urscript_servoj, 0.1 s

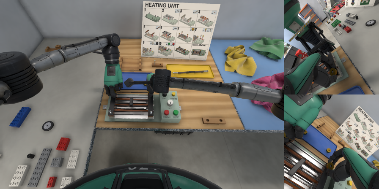R joints 64 36 -89 110 25 -75 81, 458 -40 868, 0 1 -100, 100 3 0, 18, tips 15 30 124, 23 62 125, 5 64 125, -10 43 56, -22 42 51. L joints 74 20 -88 56 101 -105 -141, 461 136 867, 0 -1 -100, 100 2 0, 18, tips 14 -29 124, 24 -62 125, 6 -62 124, -10 -43 56, -22 -42 51. Torso joints 317. Base. Head 0 52. Camera 99 -1 1362, 57 0 -82, 0 -100 0
servoj([1.1127, 0.6223, -1.5475, 1.9178, 0.4450, -1.3042, 1.4173]) # right
rq_move(208) # right
set_thumb([0.015, 0.030, 0.124]) # right
set_index([0.023, 0.062, 0.125]) # right
set_middle([0.005, 0.064, 0.125]) # right
set_ring([-0.010, 0.043, 0.056]) # right
set_little([-0.022, 0.042, 0.051]) # right
servoj([1.2928, 0.3501, -1.5355, 0.9772, 1.7565, -1.8374, -2.4669]) # left
rq_move(207) # left
set_thumb([0.014, -0.029, 0.124]) # left
set_index([0.024, -0.062, 0.125]) # left
set_middle([0.006, -0.062, 0.124]) # left
set_ring([-0.010, -0.043, 0.056]) # left
set_little([-0.022, -0.042, 0.051]) # left
set_torso([0.317])
set_base([0.000, 0.000, 0.0000])
set_head([-0.0014, 0.9086])

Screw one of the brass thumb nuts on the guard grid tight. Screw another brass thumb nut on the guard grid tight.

servoj([1.0583, 0.4553, -1.4868, 1.8072, 0.4058, -1.6551, 1.7627]) # right
rq_move(249) # right
set_thumb([0.016, 0.051, 0.116]) # right
set_index([0.022, 0.053, 0.122]) # right
set_middle([0.005, 0.053, 0.121]) # right
set_little([-0.021, 0.042, 0.051]) # right
servoj([1.3452, 0.2854, -1.6542, 1.0197, 1.6295, -1.9072, -2.8025]) # left
rq_move(247) # left
set_thumb([0.017, -0.050, 0.117]) # left
set_index([0.022, -0.051, 0.121]) # left
set_middle([0.006, -0.053, 0.121]) # left
set_ring([-0.011, -0.043, 0.055]) # left
set_little([-0.021, -0.041, 0.051]) # left
set_base([0.000, 0.000, -0.0001])
